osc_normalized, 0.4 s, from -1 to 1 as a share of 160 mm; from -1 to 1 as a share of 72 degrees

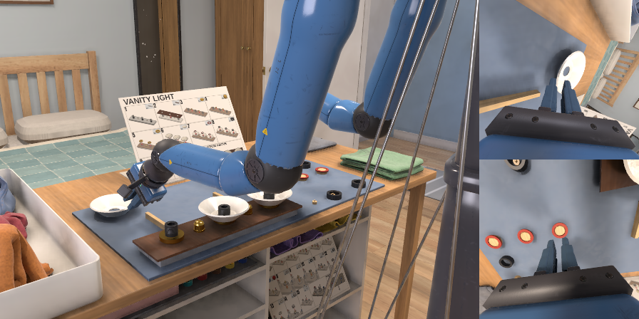R 485 -309 908, 0 0 -100, 21 98 0, 14. L 645 137 865, 72 -6 -70, 69 -5 72, 14. Base. Camera -226 811 1319, 58 -75 -31, -79 -61 0

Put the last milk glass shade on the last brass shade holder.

[0.000, 0.000, 0.000, 0.000, 0.000, 0.000, 0.69, 0.139, -0.007, -0.151, 0.000, 0.000, 0.000, 0.70, 0.000, 0.000, 0.000]
